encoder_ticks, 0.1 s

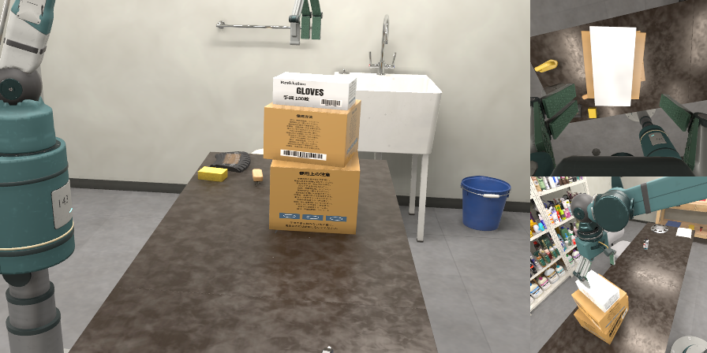R joints -16 18 105 0 90 29, 815 227 545, 1 0 -100, -21 -98 0, 164. Torso joints 180. Camera 902 -1610 740, -10 94 -32, 99 11 2
1863,2258,3244,2045,3069,2373,164,180

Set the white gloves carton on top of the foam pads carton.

done
